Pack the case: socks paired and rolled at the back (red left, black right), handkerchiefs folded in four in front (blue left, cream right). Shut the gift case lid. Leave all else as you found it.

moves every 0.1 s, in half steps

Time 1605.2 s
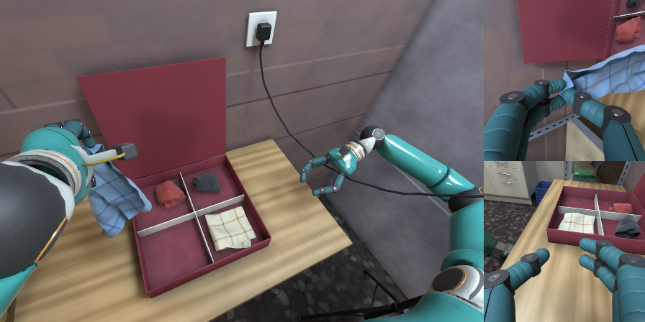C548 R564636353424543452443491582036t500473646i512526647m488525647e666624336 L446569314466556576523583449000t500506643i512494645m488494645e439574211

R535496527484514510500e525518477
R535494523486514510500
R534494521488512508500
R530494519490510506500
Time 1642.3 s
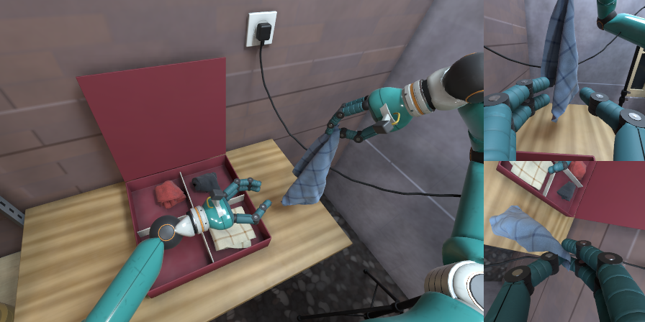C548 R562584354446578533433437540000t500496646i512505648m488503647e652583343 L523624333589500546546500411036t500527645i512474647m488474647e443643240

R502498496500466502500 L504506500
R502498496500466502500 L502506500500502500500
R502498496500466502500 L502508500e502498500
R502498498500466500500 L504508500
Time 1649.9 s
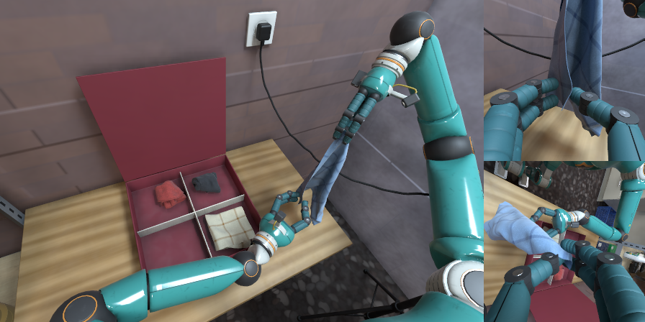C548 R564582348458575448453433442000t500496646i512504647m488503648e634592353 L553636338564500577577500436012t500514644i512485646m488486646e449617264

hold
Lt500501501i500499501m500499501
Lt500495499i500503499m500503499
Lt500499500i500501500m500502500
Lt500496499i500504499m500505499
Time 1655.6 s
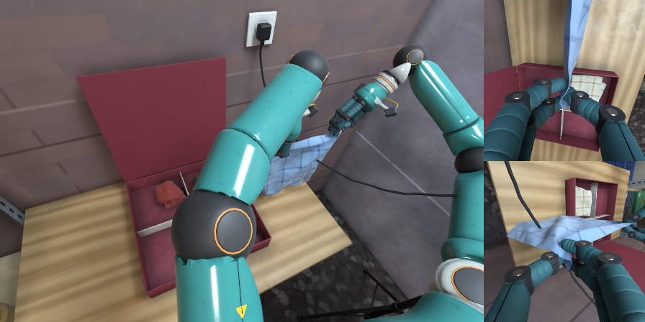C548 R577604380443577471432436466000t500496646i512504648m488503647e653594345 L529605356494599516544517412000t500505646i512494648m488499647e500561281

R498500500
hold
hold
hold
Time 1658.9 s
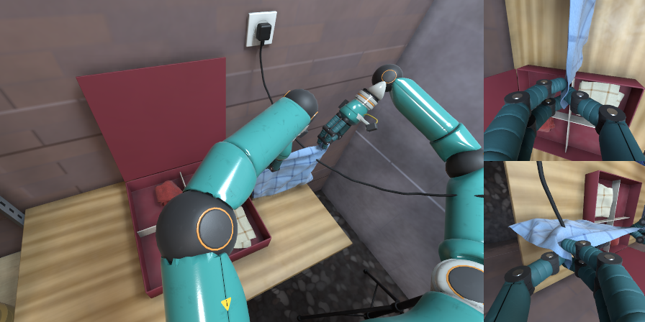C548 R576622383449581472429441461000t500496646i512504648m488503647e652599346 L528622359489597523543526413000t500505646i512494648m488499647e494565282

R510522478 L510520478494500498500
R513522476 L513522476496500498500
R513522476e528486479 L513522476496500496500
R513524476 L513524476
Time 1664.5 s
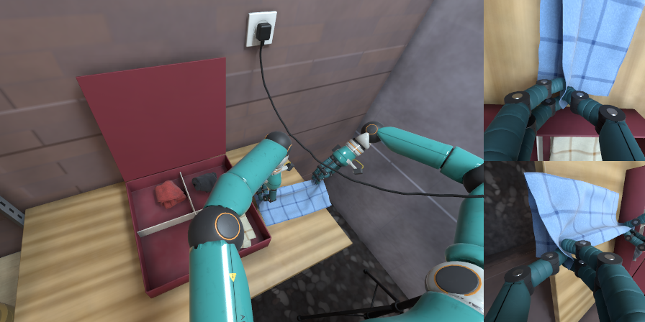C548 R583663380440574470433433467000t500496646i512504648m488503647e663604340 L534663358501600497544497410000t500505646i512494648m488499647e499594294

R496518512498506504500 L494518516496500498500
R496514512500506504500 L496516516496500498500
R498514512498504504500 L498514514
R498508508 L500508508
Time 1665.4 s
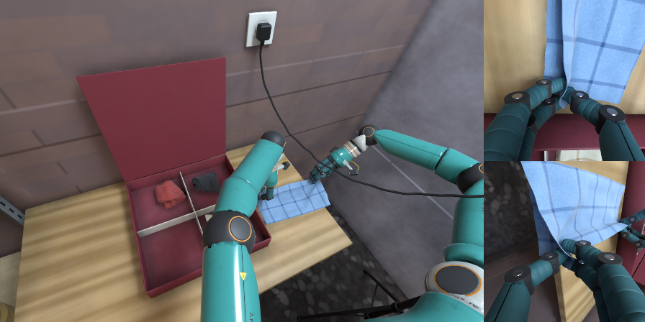C548 R582667383437572471434431470000t500496646i512504648m488503647e662607341 L532667361503600494544494410000t500505646i512494648m488499647e505600295

Rt500510495i500492496m500493496 L500500500498500500500t500491495i500509495m500506496
Rt500505497i500495497m500496497 L502500500t500495497i500506497m500502498
Rt500494499i500505498m500506499 Lt500506500i500496499m500492500
R500498500t500490500i500508499m500509500 Lt500511500i500492499m500488500
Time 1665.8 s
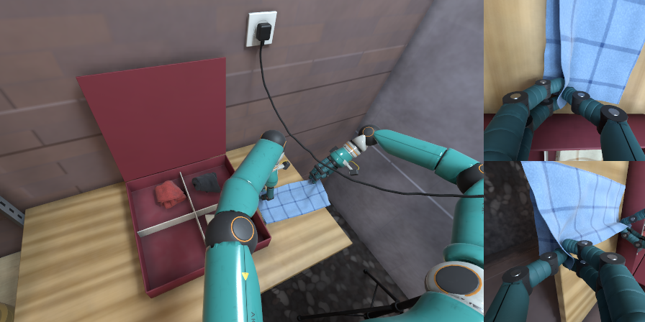C548 R582667383437572471434431470000t500494645i512507646m488505646e662607341 L533667361503600494544493411000t500507645i512493647m488495647e506600295

Rm500509500 L500498500t500509500i500493499m500489500
R502496500t500490500i500508500m500510500 Lt500510500i500491500m500489500
R504494500t500493500i500507500m500508500 L498496502
R504492500t500493500i500506500m500507500 L498496502t500509500i500491500m500492500
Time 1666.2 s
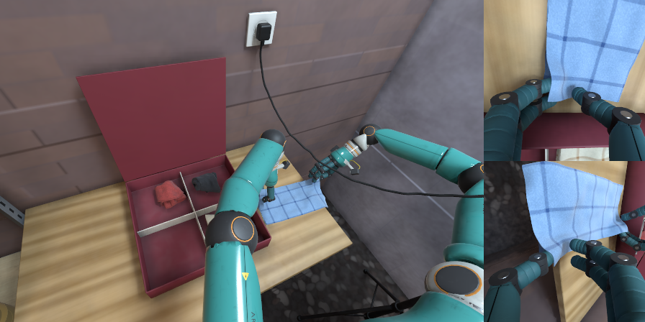C548 R583666383437572471434431470016t500482645i512516646m488516646e662606341 L532666362503600494544493411018t500519645i512483646m488483647e506600295

R508494502t500493500i500508500m500507500 L500494502t500507500i500492500m500493500
R512494506t500496500i500504500m500504500 L500492502t500509500i500490500m500491500
R516494508t500494500i500507500m500506500 L500488502502500500500m500492500
R520492508t500499500i500502500m500502500 L500482500506500502500t500507500i500493500m500493500
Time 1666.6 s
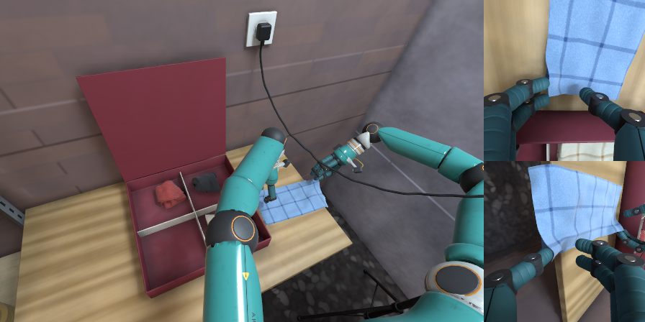C548 R586664384437572471434430470030t500476645i512522646m488522646e663606340 L532664362503600495544494410038t500528645i512473646m488473647e506599295

R522492508t500496500i500505500m500504500 L498472498510500504500t500507500i500493500m500492500
R526494507t500499500i500502500m500502500e502496498 L498464496514500506500t500507500i500492500m500492500e468448487
R528494503t500497500i500504500m500504500e508488492 L498454492518500508500
R528494499t500499500i500501500m500501500 L496446486522500510500i500497500m500497500
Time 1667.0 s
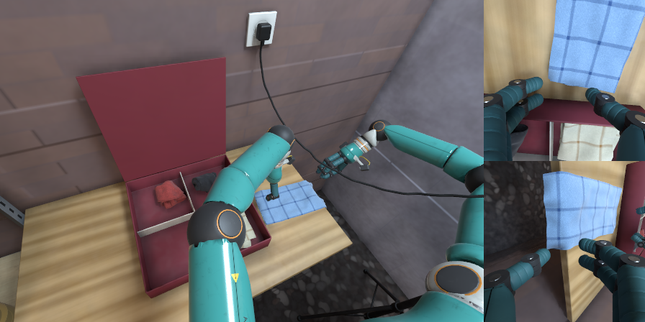C548 R591663385437572471434430470035t500473645i512526646m488526647e664604339 L532655361497600507544507410052t500535645i512466646m488466647e499589293

R528494491t500497500i500503500m500503500 L490438478526500513500
R526496485 L487434472526500513500
R518498486 L491450474518500508500
L496480486
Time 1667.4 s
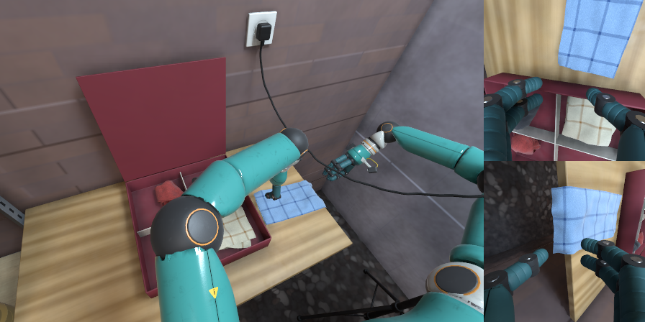C548 R596662383437572471434431470040t500471645i512528646m488528647e667600336 L530644356489597523543525413053t500536645i512465646m488465647e491574286

hold
hold
Rt500499500i500501500m500501500 L498496498500500498500t500499500i500501500m500501500
R500506496498502504500t500498500i500502500m500502500 L484482486504500486500t500497500i500502500m500502500
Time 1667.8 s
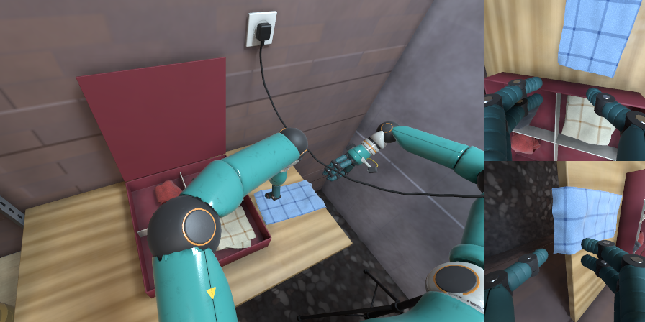C548 R596662383437572471434431470040t500471645i512528646m488528647e667600336 L530644356490597522543524413053t500536645i512465646m488465647e490574285

R498514492498502508500t500496500i500504500m500504500 L471470471509502474500t500494499i500505499m500505499
R498516492498502508500 L465464463509502470500t500499500i500501500m500501500
R498514492496502508500t500496500i500504500m500504500 L467464463509502468500t500495500i500504500m500504500
R498514492496502510500 L471466463509502468500t500499500i500500501m500501500e417500438
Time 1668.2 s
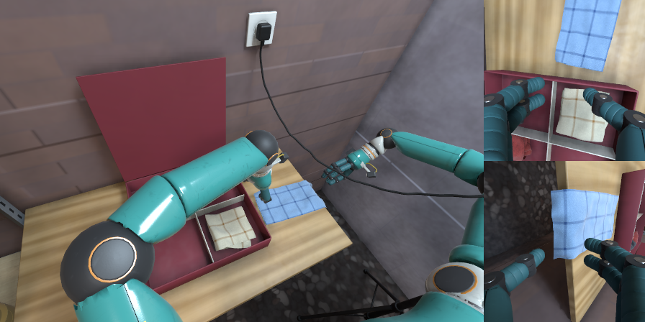C548 R595665381432567471438426473048t500467645i512532646m488532647e668601336 L523636349511595529547521414046t500532645i512468646m488468646e471572274

R498516492496502510500t500496500i500504500m500504500 L469466463509502468500t500495500i500504500m500504500
R496518490496500508500 L469466463511502468500t500499500i500501500m500501500
R492520488498500506500t500496500i500504500m500504500 L467470463509502468500t500496500i500503500m500503500
R492522488498502506500t500497500m500503500 L469470463509502468500t500499500i500503500
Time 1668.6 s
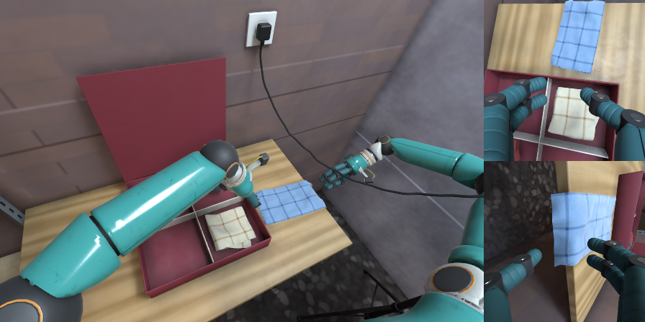C548 R594669379428562469443421476057t500463645i512536646m488536647e668603336 L516628340536586536550515415039t500527645i512471646m488472646e454575260

R492524488496502508500t500496500i500504500m500504500 L471470463509502468500t500498500i500502500
R492522488496502508500 L471470461509502468500i500503500m500502500
R494520488498502506500t500497500i500503500m500503500 L469474461509502468500t500498500i500502500
R492514490 L469484463511502468500t500494499i500504499m500504499e460536429
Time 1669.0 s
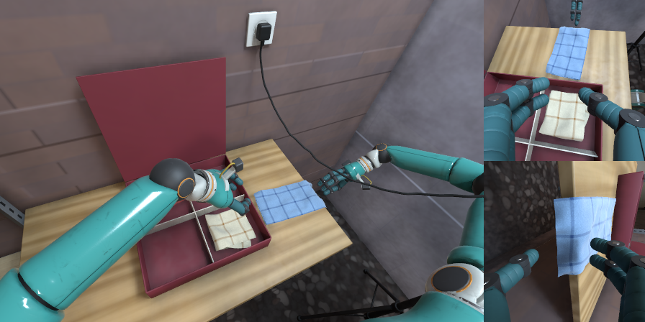C548 R593673376424558469447418478063t500459645i512539646m488539647e668605336 L511622333553574541552510415035t500526645i512474646m488473646e442582244

R488510492500500502500 L471496465511502468500t500497500i500504500m500504500e465538433
R486506494 L471502465509504468500t500498501e469544437
R486506494498500502500i500501500m500501500 L471502465509504466500t500500501i500500501m500500501
R486508494 L471504465509502468500t500495499i500503500m500503500
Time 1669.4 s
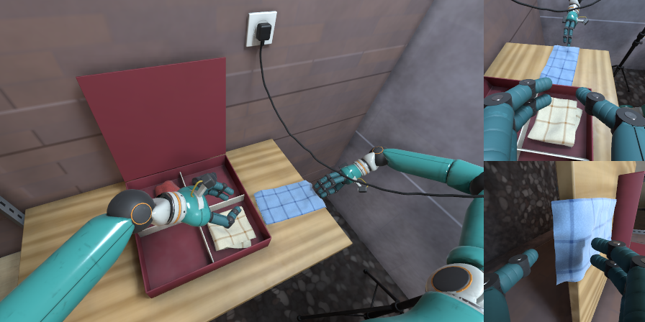C548 R590676375423556469448417479065t500458645i512540646m488540647e668607336 L504621324571554545552503415029t500523645i512477647m488476646e436591230

R488504496 L473504465509502470500t500499500i500501500m500500501
R492502498 L484502480506502482500t500496499i500504499m500503499
Lt500501501i500502500m500502500
L502500500500500498500t500498499i500502499m500503499
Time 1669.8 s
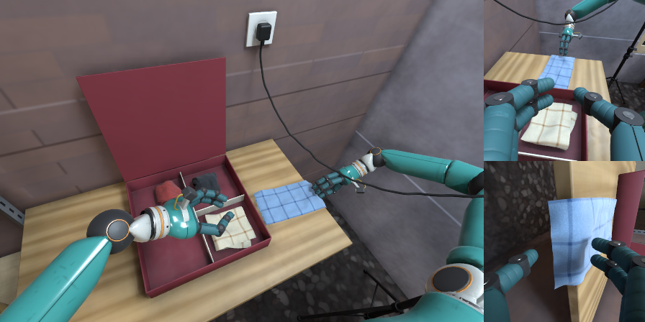C548 R588676374423556469448417479065t500458645i512541646m488541647e668608337 L501621321577544547552500414023t500520645i512480646m488479646e433597222

R502500500 Lt500502501i500500501m500501501
hold
R500500498
R492500496
R486500494
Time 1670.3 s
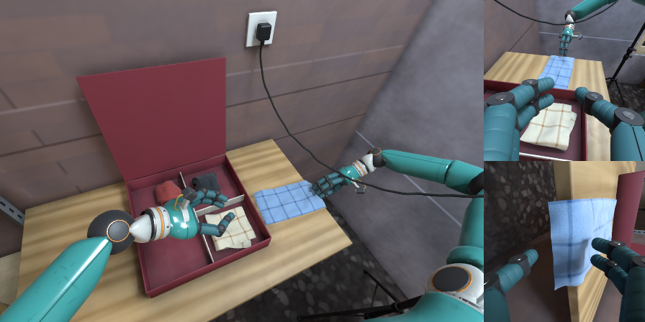C548 R588676374423556469448417479065t500458645i512541646m488541647e668608336 L502621321577543547552500415025t500521646i512480647m488480647e433597222

R484500494
R484500492
R484498492
R486498494
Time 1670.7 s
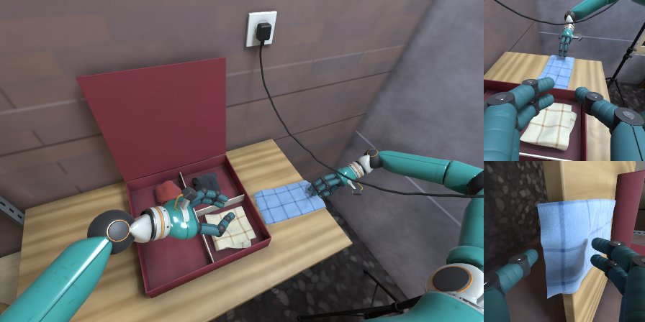C548 R584676372423556469448417479065t500458645i512541646m488541647e668608337 L502621321577544547552500414025t500521646i512480647m488480647e433597222

R488498494
R488498494
R490492496
R494484498
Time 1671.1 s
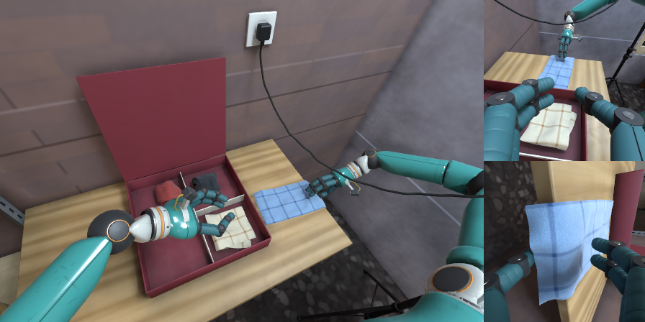C548 R582675371423556469448417479065t500458645i512541646m488541647e667608337 L502621321577544547552500414025t500521646i512480647m488480647e433597222

R498478498
R498474498
R500472500
R502474502
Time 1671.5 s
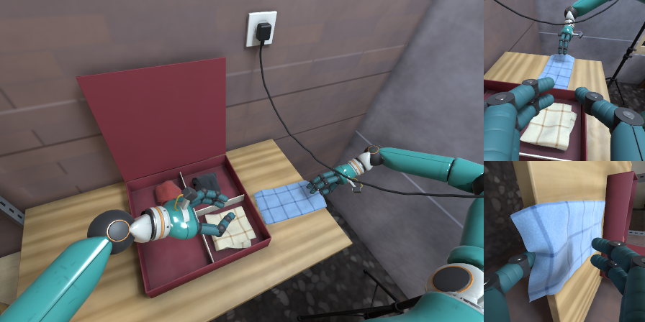C548 R581670371423556469448417479065t500458645i512541646m488541647e668605336 L502621321577544547552500414025t500521646i512480647m488480647e433597222

R502478502
R502482500
R500488500
R500496500
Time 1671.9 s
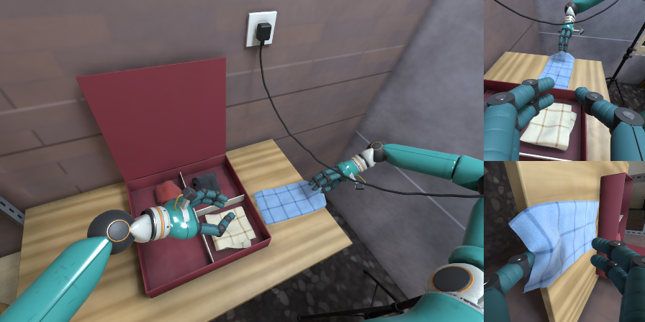C548 R582666371423556469448417479065t500458645i512541646m488541647e669602335 L502621321577544547552500414025t500521646i512480647m488480647e433597222

hold
hold
hold
R504500502
R508500504
